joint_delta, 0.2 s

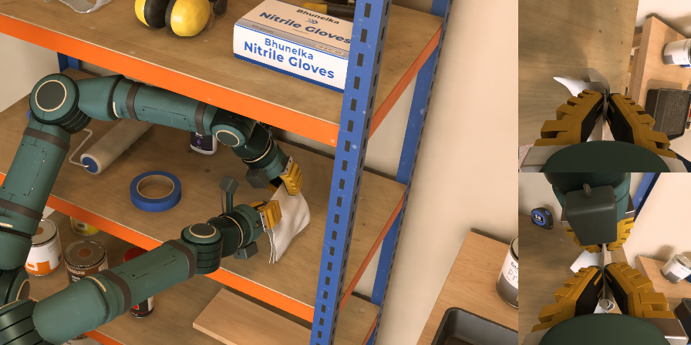R joints -44 68 29 61 46 4 66, 427 534 1098, 15 96 -23, 88 -2 47, 2. L joints 113 33 105 95 -71 63 -91, 429 615 1100, 43 36 -83, 89 -2 45, 2. Torso joints 10. Camera 859 -380 2006, -35 70 -63, 88 47 4

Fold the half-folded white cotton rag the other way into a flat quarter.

R511505531495450469434501 L538531545527481428530501
